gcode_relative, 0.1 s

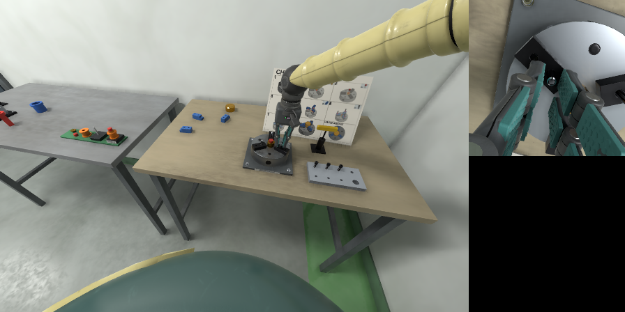R 623 291 100, 0 0 -100, -52 85 0, 17. Base. Head 44 44. Camera 110 57 522, 52 50 -69, 69 -72 0

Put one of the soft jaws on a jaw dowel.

G91 G1 X-0.1 Y0.4 Z6.0 A0.0 B0.0 C0.0 S21.9
